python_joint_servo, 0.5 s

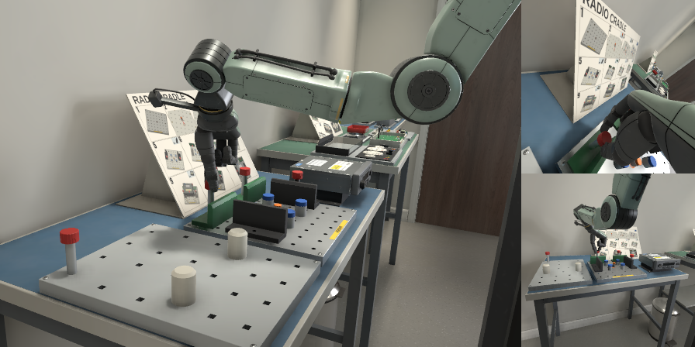R joints 37 20 80 -37 -95 78, 444 -419 923, -2 2 -100, -50 -86 0, 6, tips 12 37 149, 29 71 150, 8 54 83, -13 50 74. Torso joints 789. Base. Camera 737 384 1157, -44 -87 -24, -90 44 5
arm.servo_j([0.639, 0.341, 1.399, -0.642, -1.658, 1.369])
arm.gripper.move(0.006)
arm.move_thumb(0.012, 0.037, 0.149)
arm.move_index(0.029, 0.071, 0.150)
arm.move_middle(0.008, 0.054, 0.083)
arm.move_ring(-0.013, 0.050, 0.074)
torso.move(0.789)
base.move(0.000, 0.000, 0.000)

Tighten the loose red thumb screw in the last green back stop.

arm.servo_j([0.638, 0.343, 1.395, -0.642, -1.658, 1.370])
arm.gripper.move(0.011)
arm.move_thumb(0.021, 0.033, 0.149)
arm.move_index(0.020, 0.077, 0.150)
arm.move_ring(-0.013, 0.050, 0.075)
